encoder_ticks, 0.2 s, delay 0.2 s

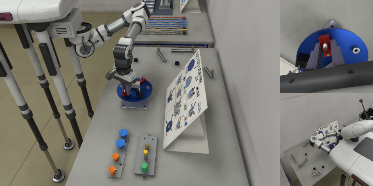R joints -24 111 83 132 70 81 -161, 482 -248 104, 0 0 -100, -80 59 0, 20. Torso joints 607. Base. Camera 607 -1133 820, -5 77 -63, 100 2 -5
1779,3308,2991,3547,2841,2974,211,20,607,0,0,2048

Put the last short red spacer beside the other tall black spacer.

1782,3304,3004,3552,2852,2966,207,0,607,0,0,2048
